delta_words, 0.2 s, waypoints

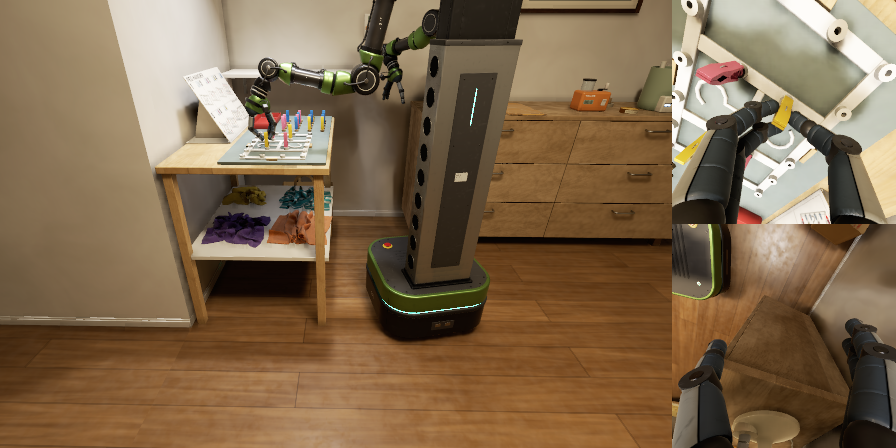R 307 321 1966, 6 100 3, -50 0 86, 126, tips 0 -75 146, 12 74 147, -12 74 147. L -270 359 1357, 14 99 3, -88 13 -45, 5, tips 0 13 145, 12 -14 147, -12 -6 145. Base. Camera 1188, 0 48 88, 100 0 0

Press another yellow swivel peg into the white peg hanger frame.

R right 1 away 1 tipaway 0 L up 23 away 1 tipaway 0 open 19t500510500i500490500m500484501 B501500500
